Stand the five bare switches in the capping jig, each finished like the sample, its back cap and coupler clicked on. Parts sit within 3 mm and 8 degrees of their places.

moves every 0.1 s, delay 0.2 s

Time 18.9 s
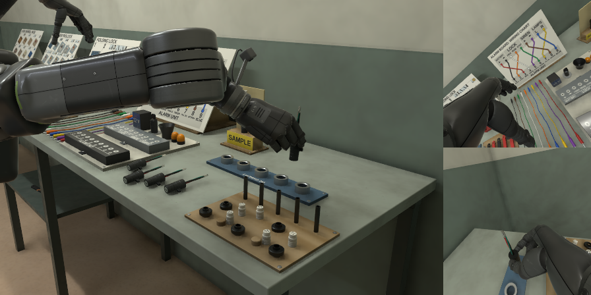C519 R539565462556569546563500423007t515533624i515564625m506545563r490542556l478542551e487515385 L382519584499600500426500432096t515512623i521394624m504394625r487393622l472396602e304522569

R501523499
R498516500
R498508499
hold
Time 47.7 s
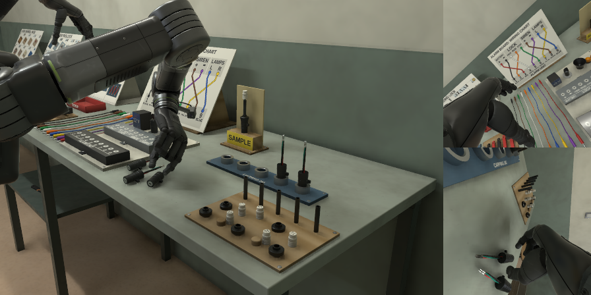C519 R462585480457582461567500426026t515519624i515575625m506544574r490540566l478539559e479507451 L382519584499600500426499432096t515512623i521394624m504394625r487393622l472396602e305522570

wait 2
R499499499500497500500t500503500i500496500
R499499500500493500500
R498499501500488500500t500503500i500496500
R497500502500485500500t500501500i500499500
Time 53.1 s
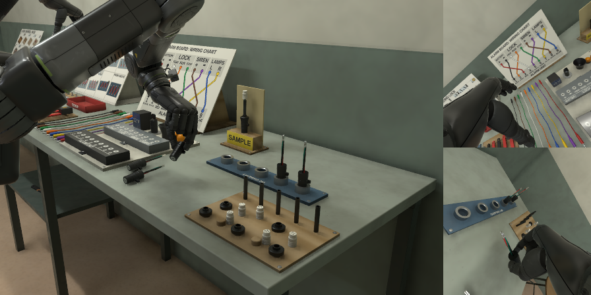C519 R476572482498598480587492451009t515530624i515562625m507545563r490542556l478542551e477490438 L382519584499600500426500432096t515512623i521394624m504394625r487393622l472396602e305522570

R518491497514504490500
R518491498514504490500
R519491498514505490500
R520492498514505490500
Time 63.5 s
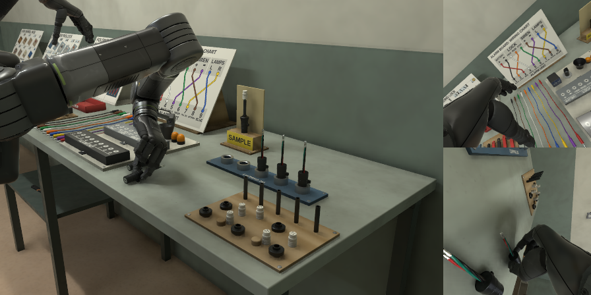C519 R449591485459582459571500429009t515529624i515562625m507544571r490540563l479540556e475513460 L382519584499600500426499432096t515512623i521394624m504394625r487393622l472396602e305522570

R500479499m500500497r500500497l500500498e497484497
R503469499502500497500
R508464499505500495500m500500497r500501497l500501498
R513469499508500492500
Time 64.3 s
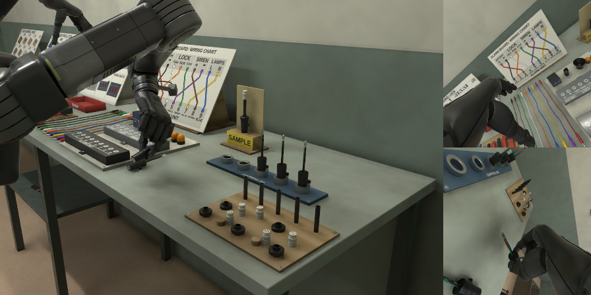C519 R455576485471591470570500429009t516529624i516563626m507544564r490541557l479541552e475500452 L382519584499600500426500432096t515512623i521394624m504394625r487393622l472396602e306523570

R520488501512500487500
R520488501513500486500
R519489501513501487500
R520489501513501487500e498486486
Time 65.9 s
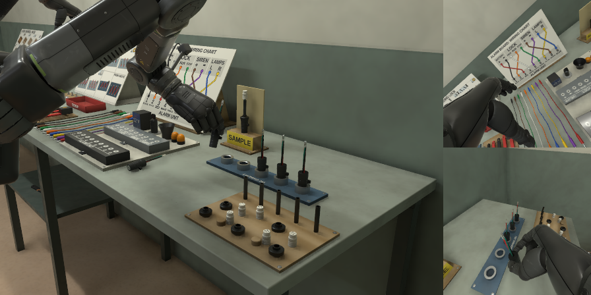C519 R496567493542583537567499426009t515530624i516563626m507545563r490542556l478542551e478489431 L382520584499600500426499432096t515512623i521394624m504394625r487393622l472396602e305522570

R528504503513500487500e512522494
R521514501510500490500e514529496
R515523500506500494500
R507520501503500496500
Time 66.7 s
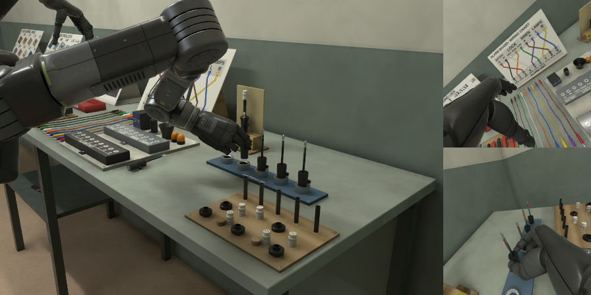C519 R512577496559562552566500425009t515530624i516563626m507545563r490542556l478542551e487507429 L382520584499600500426499432096t515512623i521394624m504394625r487393622l472396602e305522570

Rt502509498r500501500
hold
R500499499500500501500
R500500499
R500502499501500502500
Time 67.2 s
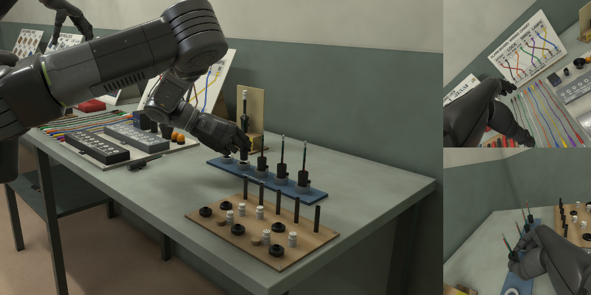C519 R512577496559562552566500425010t516529624i516562626m507545563r490543556l478542551e487507429 L382519584499600500426499432096t515512623i521394624m504394625r487393622l472396602e305522570

R499505499
R500506499500500501500
R500506499
R500506499
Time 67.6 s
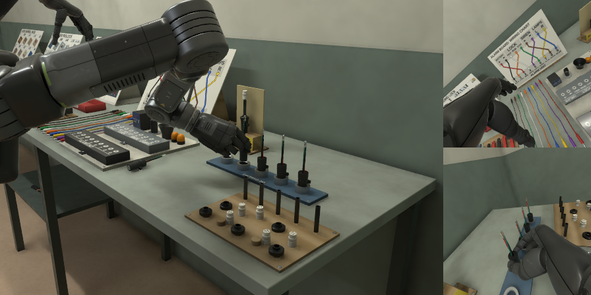C519 R512578496558563553566502425009t517529624i516562626m507545563r490543556l478542551e488508429 L382519584499600500426499432096t515512623i521394624m504394625r487393622l472396602e305522570

R499506498
R499506498
R500505499
R500503499
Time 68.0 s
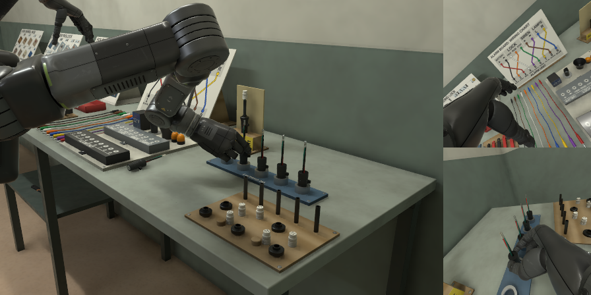C519 R512581496558563552566501425009t517530624i516562626m507545563r490543556l478542551e488510430 L382519584499600500426499432096t515512623i521394624m504394625r487393622l472396602e305522570

R500502499
hold
R500500499
hold
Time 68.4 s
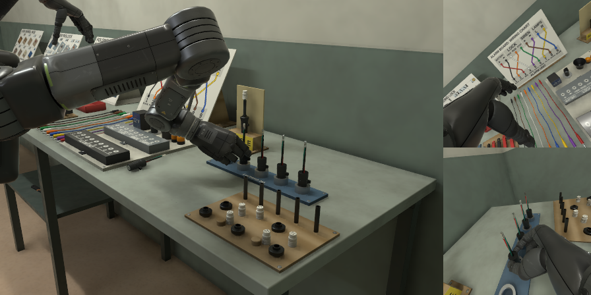C519 R512583496558563552566501425009t517529624i516562626m507545563r490543556l478542551e488511430 L382519584499600500426499432096t515512623i521394624m504394625r487393622l472396602e305522570

hold
Rt500505499i500495499
Rt501500500i500499500
Rt500499500i500501500
Rt500498500i500501500
Rt500498500i500502500
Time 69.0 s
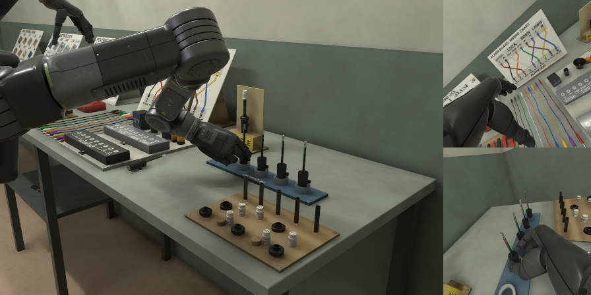C519 R512583496558563552566501425010t516529624i516563626m507545563r490543556l478542551e488511431 L382519584499600500426499432096t515512623i521394624m504394625r487393622l472396602e305522570

Rt500497500i500503500
Rt500495500i500506500m500499504r500499502l500498503
Rt499497500m500498507r500498506l500499503
Ri499503500m500498507r500499505l501497504
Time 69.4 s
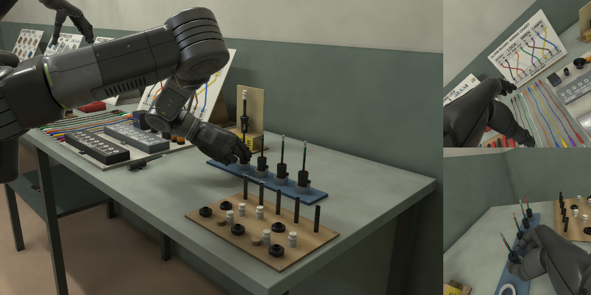C519 R512583496558563552566501425014t516526625i516565626m507545563r490543556l478542551e488511431 L382519584499600500426499432096t515512623i521394624m504394625r487393622l472396602e305522570

Rm499500506l501499505
Rm499500505r500500502l500500503
Rm500500502r500500502l500500503
Rm500500502r500500502
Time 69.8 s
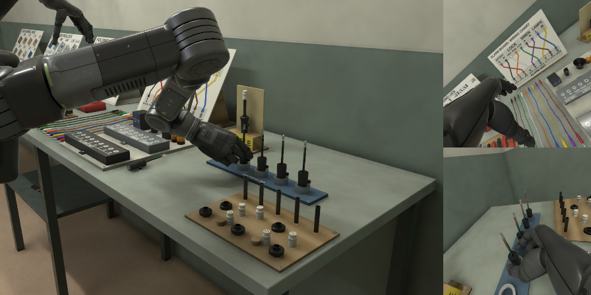C519 R512583496558563552566501425019t516523625i515570626m507543570r490541562l479539555e488511431 L382519584499600500426499432096t515512623i521394624m504394625r487393622l472396602e305522570

Rr500500502
Rr500500502l501500501
hold
Rr500499501l500500501
R499498499r500499501
R497491497
R494481494500500501500
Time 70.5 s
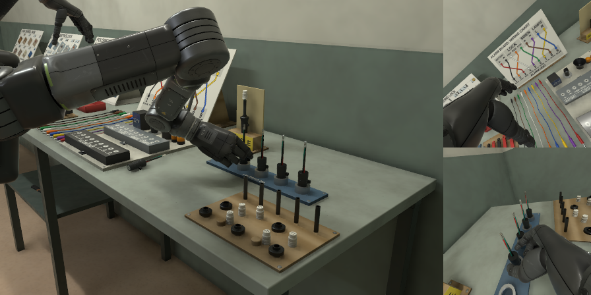C519 R512583496558563552566501425019t516523625i515571626m506543574r490541565l479539559e488511431 L382519584499600500426499432096t515512623i521394624m504394625r487393622l472396602e305522570

R489470490
R484464489498500503500
R479471495493500507500
R476482501489500510500
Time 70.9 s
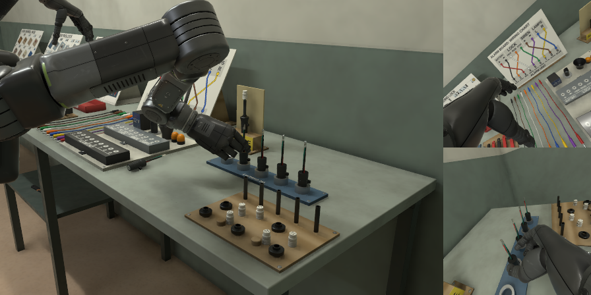C519 R509577494557563552566502425019t516523625i515571626m506543574r490540566l478539560e488507427 L382519584499600500426499432096t515512623i521394624m504394625r487393622l472396602e305522570

R475490505488500512500
R476492506488500513500
R476493506488499514500e491489514
R475493505487499513500
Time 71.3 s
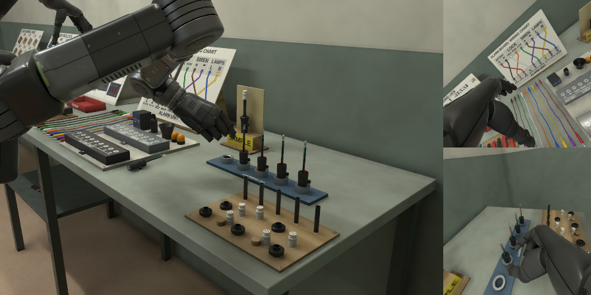C519 R500568493548576544566501425019t516523625i515571626m506543574r490540566l478539560e485500427 L382519584499600500426499432096t515512623i521394624m504394625r487393622l472396602e305522570

R475493505487499513500
R476493505488500513500
R476493505488500513500e489492517
R475495506488499513500e485488520
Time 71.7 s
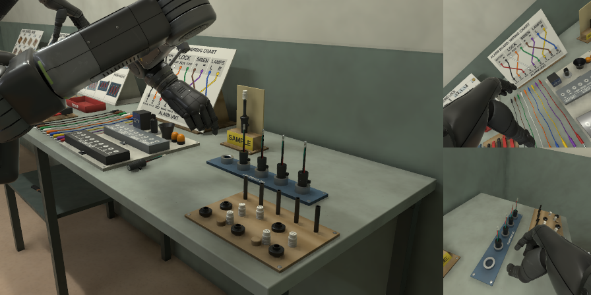C519 R489566495532590529567500426019t516523625i515571626m506543574r490540566l478539560e482496433 L382519584499600500426499432096t515512623i521394624m504394625r487393622l472396602e305522570

R475498506488499513500
R474502507488499513500e486494523
R474508506487499513500e485497526
R474509507488499513500
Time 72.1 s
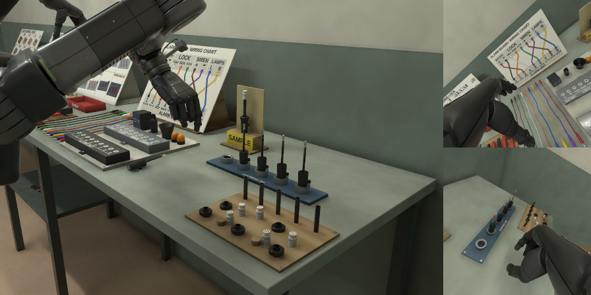C519 R478565498514598513567500426019t516523625i515571626m506543574r490540566l478539560e477493441 L382519584499600500426500432096t515512623i521394624m504394625r487393622l472396602e306522570

R474511507488500513500
R474512507488500513500
R474512507488499513500
R474512507488499513500
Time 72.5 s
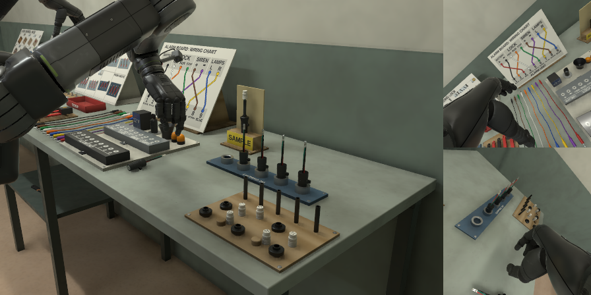C519 R466568500495600495568499427019t516523625i515571626m506543574r490540566l478539560e472494452 L382519584499600500426499432096t515512623i521394624m504394625r487393622l472396602e305522570

R473512507488500513500
R474513507488500513500
R478520505489499513500
R483527504490499511500
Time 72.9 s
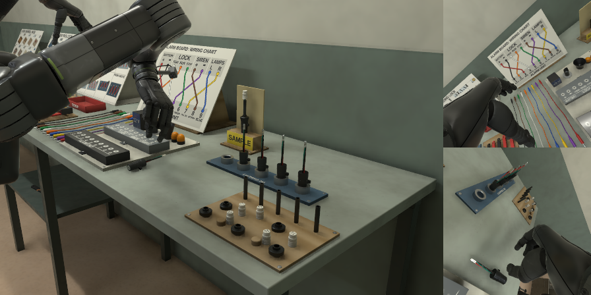C519 R454573503477595478569499427019t516523625i515571626m506543574r490540566l478539560e469502462 L382519584499600500426499432096t515512623i521394624m504394625r487393622l472396602e305522570

R491531501493500507500
R497530499497500503500
R501524497
R500516498
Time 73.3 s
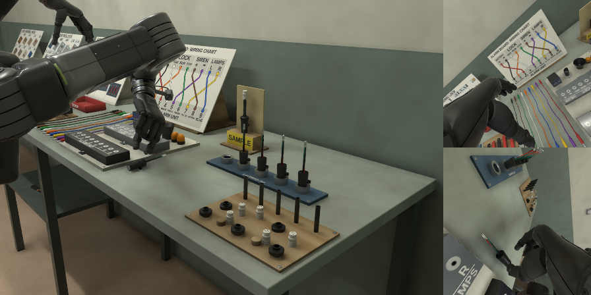C519 R447583505463586464569499428019t516523625i515571626m506543574r490540566l478539560e466514471 L382520584499600500426499432096t515512623i521394624m504394625r487393622l472396602e305522570

R500508499
hold
hold
hold
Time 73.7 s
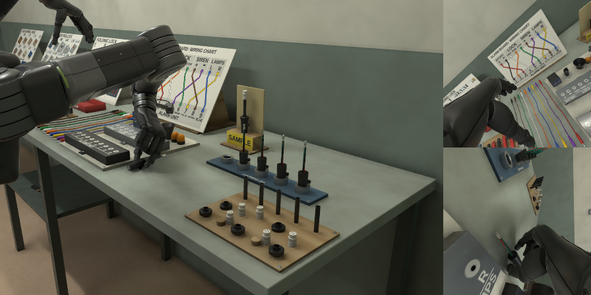C519 R447591505463585464569500428019t516523625i515571626m506543574r490540566l478539560e466519472 L382519584499600500426500432096t515512623i521394624m504394625r487393622l472396602e305522570

Rt499506500i500492500
hold
Ri501492499
Rt500505500i501492499
Rt500503499i500495499
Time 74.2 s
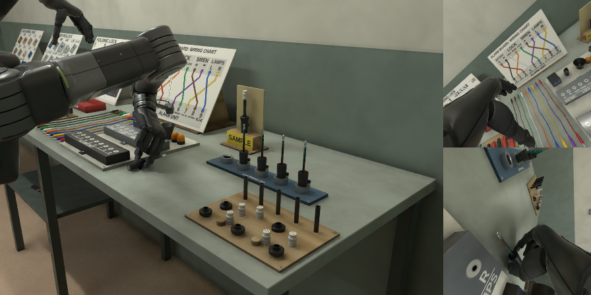C519 R447591505463586464569500428012t515527625i515565626m506543574r490540566l478539560e466519472 L382519584499600500426499432096t515512623i521394624m504394625r487393622l472396602e305522570

Rt501507498i501492498m500500499r500500498l501500499
Rt501511496i501489496m500500497r500500497l501500497
hold
Rt501512497m500500497r500500497l501500497
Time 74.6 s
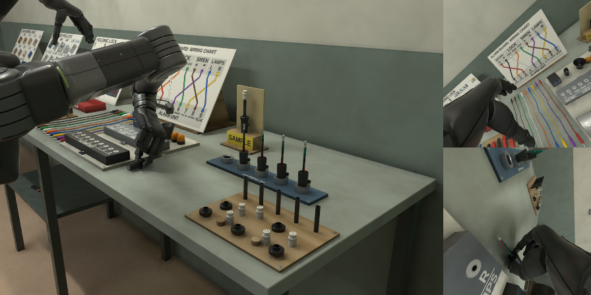C519 R447591505463586464569500428010t515528625i515562626m506543574r490540566l479539559e466519472 L382519584499600500426499432096t515512623i521394624m504394625r487393622l472396602e305522570

Rm500500497r500500497
Rt501511498m500500497l500500498
Rm500500497r500500497l500500498
hold
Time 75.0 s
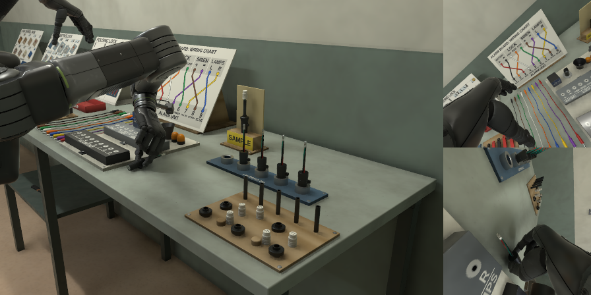C519 R447591505463586464569500428009t515528624i515561625m506543569r490540561l479539555e466519472 L382519584499600500426499432096t515512623i521394624m504394625r487393622l472396602e305522570

R500497498m500500497r500501497l500501498
R500489499
R500479499t501512497m500500497r500501498l500501498
R502469498502500498500e497473494
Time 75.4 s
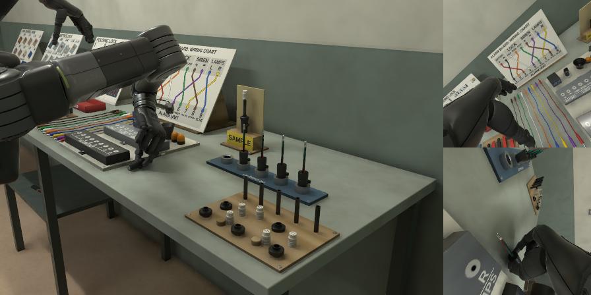C519 R447591505463586464569500428009t515528625i515561625m506544566r490540558l479540553e466519472 L382519584499600500426499432096t515512623i521394624m504394625r487393622l472396602e305522570

R506464497505500495500e496464491
R512470497509500492500m500501498r500501499l500501499
R515481498511500489500
R517489498512500488500
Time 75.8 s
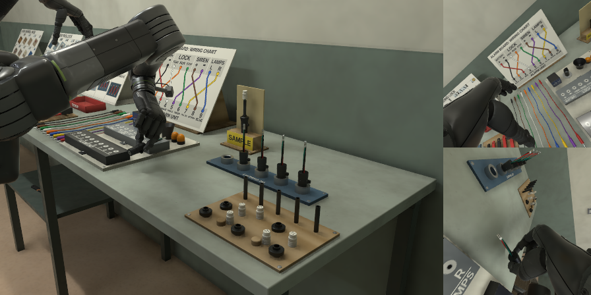C519 R449578505467589468569500428009t515529625i515561625m506544564r490541557l479541552e465509469 L382519584499600500426499432096t515512623i521394624m504394625r487393622l472396602e305522570

R518489498512500487500i502490497r499502499
R517488498513500487500
R516488498513500487500
R516489497513500487500
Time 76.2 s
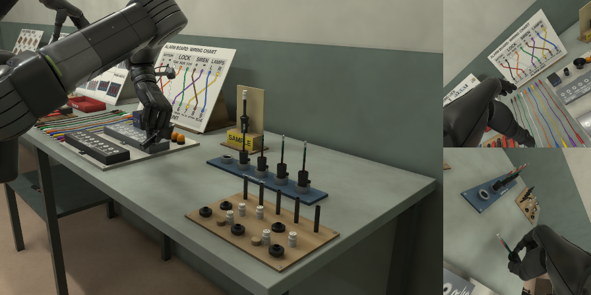C519 R456574505484597484569500428009t515529625i516561625m506545562r490543556l478542551e467500462 L382520584499600500426499432096t515512623i521394624m504394625r487393622l472396602e305522570

R516490497512500487500
R517490497512500487500
R517489498513500488500
R517489498513500488500
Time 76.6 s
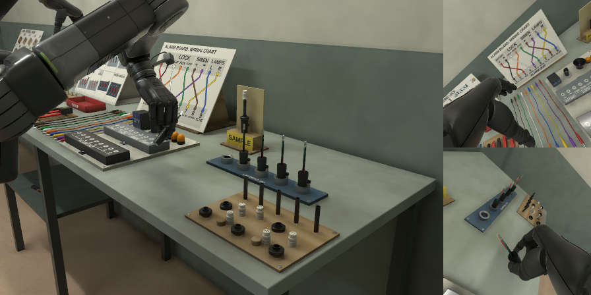C519 R464570505502600502569500428009t515529624i516561625m506545562r490543556l478542551e468493456 L382519584499600500426499432096t515512623i521394624m504394625r487393622l472396602e305522570

R517490498513500487500
R519492498513500487500
R521494499513500487500
R523497499512500487500
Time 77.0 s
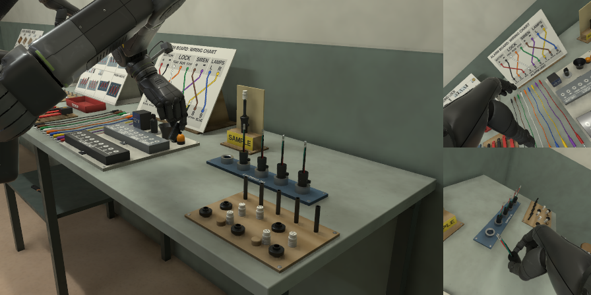C519 R472567505520596520570500428009t515529624i516561625m506545562r490543556l478542551e469488450 L382519584499600500426499432096t515512623i521394624m504394625r487393622l472396602e305522570

R525501499512500487500
R526502499513500487500
R526502499513500487500
R526503499513500487500e509510494
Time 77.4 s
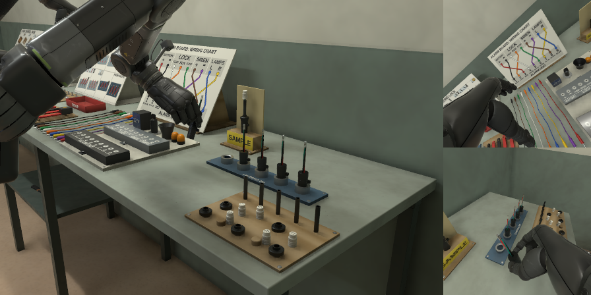C519 R482566506537586536570500428009t515529624i516561625m506545562r490543556l478542551e471487446 L382519584499600500426499432096t515512623i521394624m504394625r487393622l472396602e305522570

R526503499512500487500
R527504498512500487500e515518494
R526504499512500488500e517522494
R519515497510500491500e519530497
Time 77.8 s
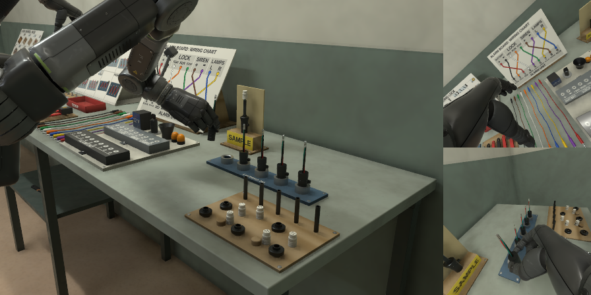C519 R494567507552570550570500428009t515529624i516561625m506545562r490543556l478542551e474491444 L382520584499600500426499432096t515512623i521394624m504394625r487393622l472396602e306523570

R512523497507500494500e516532501
R506521498
R502518498501500499500
R500507499
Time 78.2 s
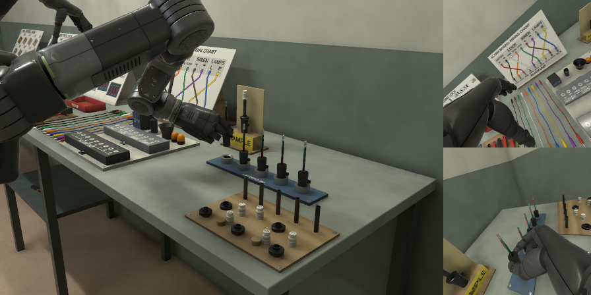C519 R502574507559557558570501428009t515529624i516561625m506545562r490543556l478542551e481501442 L382519584499600500426500432096t515512623i521394624m504394625r487393622l472396602e305522570

hold
hold
hold
R500500499
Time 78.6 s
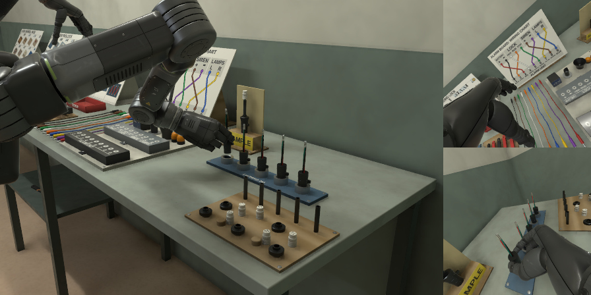C519 R502577507559556558570500428009t515529624i516561625m506545562r490543556l478542551e482505443 L382519584499600500426499432096t515512623i521394624m504394625r487393622l472396602e305522570

R500501499
R500502499501500501500
R500503499
R500505499502500502500
R500506499502500502500
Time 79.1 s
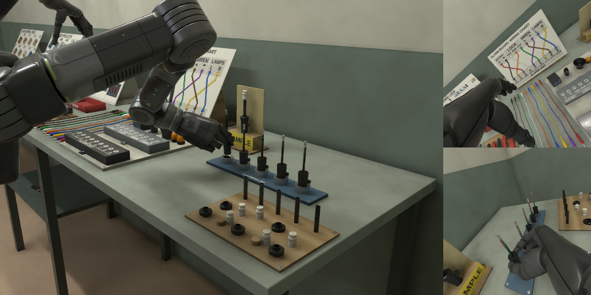C519 R502578507559556558570501428009t515529624i516561625m506545562r490543556l478542551e482505443 L382519584499600500426499432096t515512623i521394624m504394625r487393622l472396602e305522570

R500506499501500502500
R500506499t502512497i501490498
R500506499
R500506499
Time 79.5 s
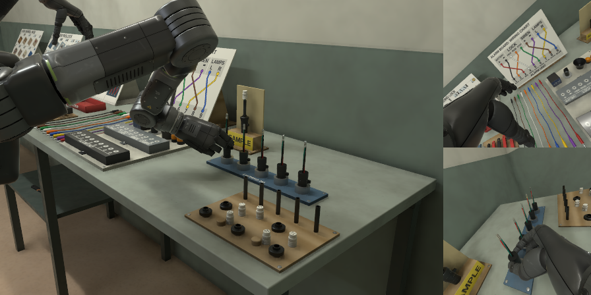C519 R502580507557557559570504428009t515529624i516561625m506545562r490543556l478542551e483507443 L382519584499600500426499432096t515512623i521394624m504394625r487393622l472396602e305522570

R500505499
R500504499
R500503498
R499502498
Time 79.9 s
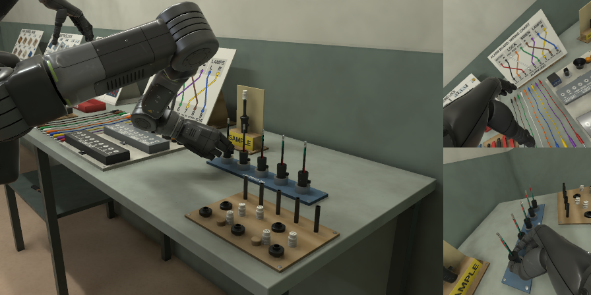C519 R502583507557557559570504428009t515530624i516562626m506545562r490543556l478542551e483509444 L382519584499600500426499432096t515512623i521394624m504394625r487393622l472396602e305522570

hold
R500501499
hold
hold
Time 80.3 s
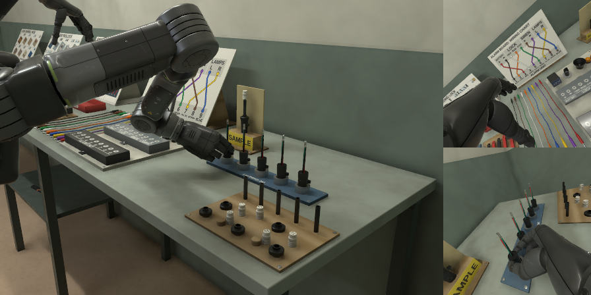C519 R502584507557557559570504428009t516529624i516562626m506545562r490543556l478542551e483509444 L382519584499600500426500432096t515512623i521394624m504394625r487393622l472396602e305522570

Rt501508498i501492498
Rt500503499i500497499
Rt500499500i500501500
Rt500499500
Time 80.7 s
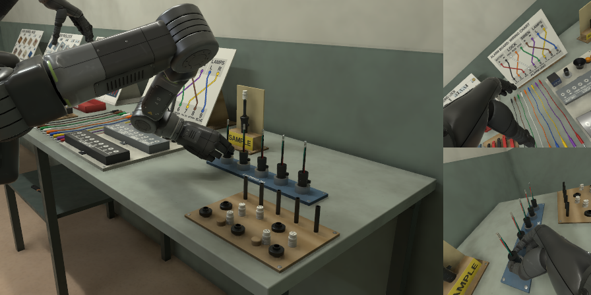C519 R502584507557557559570504428009t516529624i516562626m506545562r490543556l478542551e483509444 L382519584499600500426499432096t515512623i521394624m504394625r487393622l472396602e305522570

Rt500498500i500502500
Rt500498500i500502500
Rt500495500i500507500m500500502r500499501l500499501
Rt499492500i499510499r500499502
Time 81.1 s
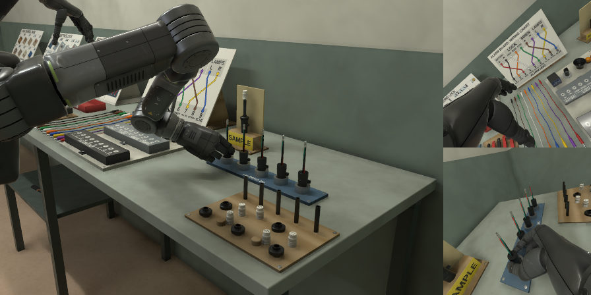C519 R502584507557557559570504428013t516527625i516564626m506545562r490543556l478542551e483510444 L382519584499600500426499432096t515512623i521394624m504394625r487393622l472396602e305522570

Rt499495500i499507499m500498507r500498506l501498505
Rt499498500m500499509r500499504l501499504
Rt500501500m500499507r500499507
Rm500501505l501499503
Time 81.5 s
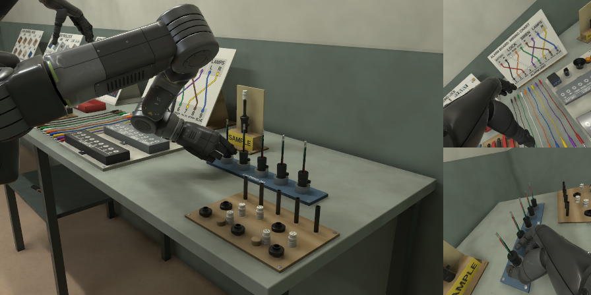C519 R502584507557557559570504428023t515520625i515573626m506543567r490541560l478540554e483510444 L382519584499600500426499432096t515512623i521394624m504394625r487393622l472396602e305522570

Ri500499500m500500502r500499504
Rl500499502
Rm500500501l500500502
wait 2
R497492497
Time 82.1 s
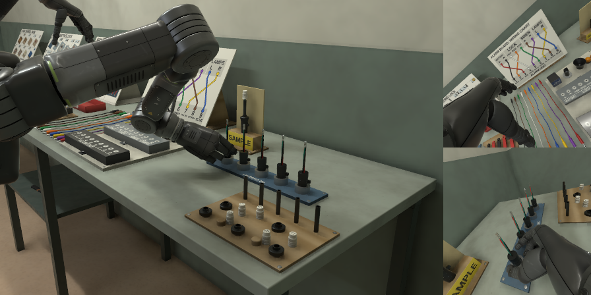C519 R502584507557557559570504428022t515521625i515572625m507543574r490540566l479539559e483510444 L382519584499600500426499432096t515512623i521394624m504394625r487393622l472396602e305522570

R494483493
R491471489
R489465485500499500500
R491466480498494501500
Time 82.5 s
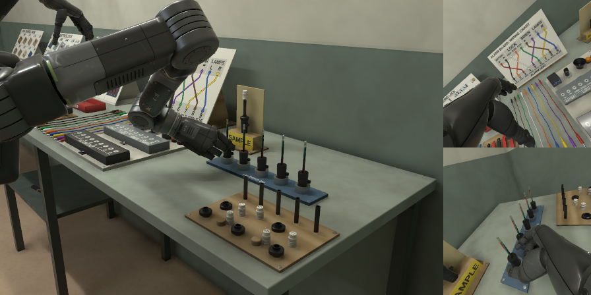C519 R500580506557557559570504429022t515521625i515572625m507543574r490540566l479539559e483508443 L382519584499600500426499432096t515512623i521394624m504394625r487393622l472396602e305522570

R496473475495489503500
R500478473494487504500e506485447
R500480473494486504500e507496442
R499481474494486504500e506505440
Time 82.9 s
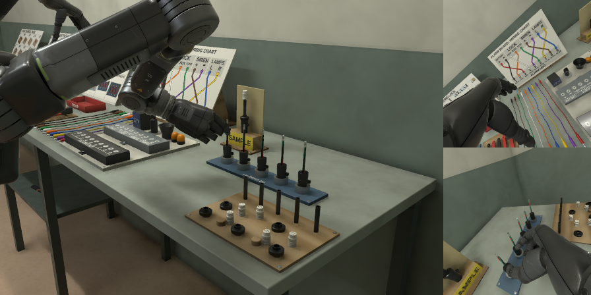C519 R497568498549561562577503436022t515521625i515572625m507543574r490540566l479539559e483498431 L382519584499600500426499432096t515512623i521394624m504394625r487393622l472396602e305522570

R499481475494486504500e504510438
R499481476494486503500e501515440
R498482477494486503500e498518442
R498485479494487503500e496521449
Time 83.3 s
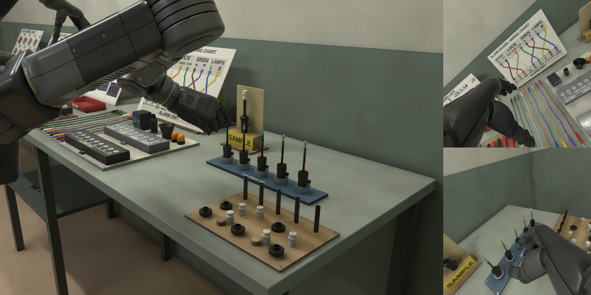C519 R496560487533569564588503452022t515521625i515572625m507543574r490540566l479539559e486498406 L382519584499600500426499432096t515512623i521394624m504394625r487393622l472396602e305522570

R499486482495489503500e495521458
R500489486497492502500
R500493490498494501500
R500496494
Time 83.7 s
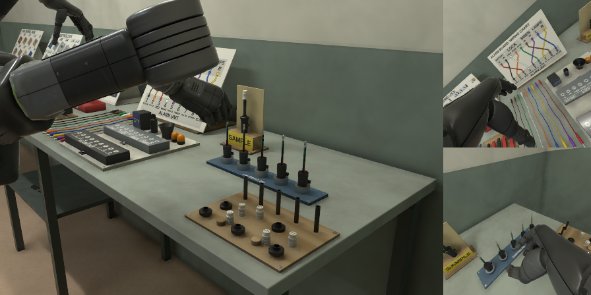C519 R495554479519575563594504468022t515521625i515572625m507543574r490540566l479539559e484506385 L382519584499600500426499432096t515512623i521394624m504394625r487393622l472396602e305522570

hold
hold
hold
R499500500
R498501500500500501500
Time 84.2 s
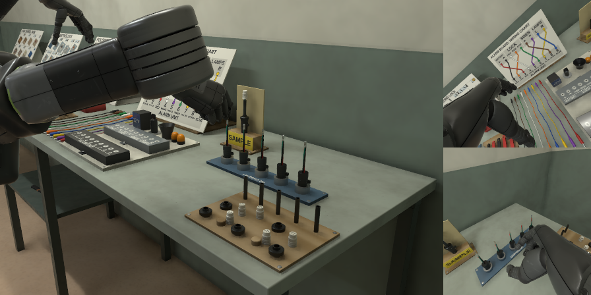C519 R495553477516576563596504471022t515521625i515572625m507543574r490540566l479539559e482509379 L382519584499600500426499432096t515512623i521394624m504394625r487393622l472396602e305522570

R496503500500500503500
R494505501501499506500
R491507502501498508500
R488509503502498511500
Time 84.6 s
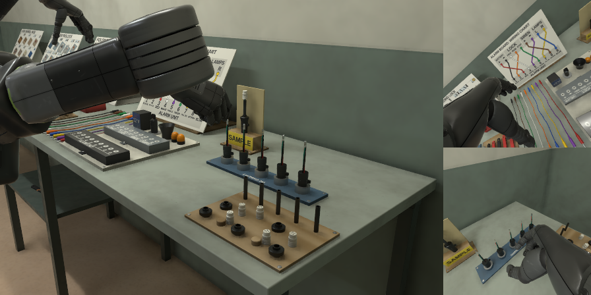C519 R494554478514576563596507471022t515521625i515572625m507543574r490540566l479539559e483509379 L382519584499600500426499432096t515512623i521394624m504394625r487393622l472396602e305522570

R485511504503499513500
R481512505503499516500
R478511505503498518500
R475510506504498520500
